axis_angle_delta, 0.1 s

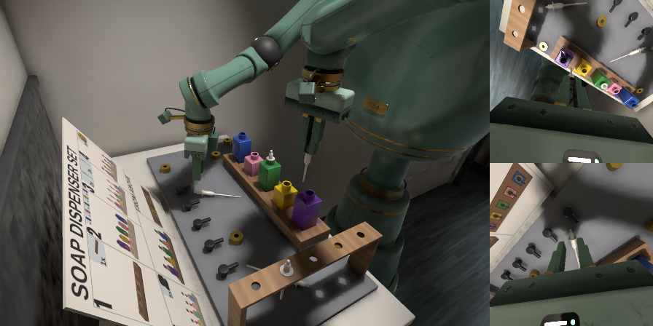R 499 -186 90, 6 -4 -100, -50 -87 1, 23. L 334 15 230, -1 1 -100, 34 -94 -1, 8. Base. Camera 687 368 493, -42 -73 -54, -88 48 4

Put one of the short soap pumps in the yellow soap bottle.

right position: 0.0 -0.1 -2.3; rotation: 0.15 -0.91 -0.39 0.7
left position: 0.1 -3.4 -1.2; rotation: -0.85 -0.52 -0.05 0.5; gripper: 0.0
base: 0.0 0.0 0.0
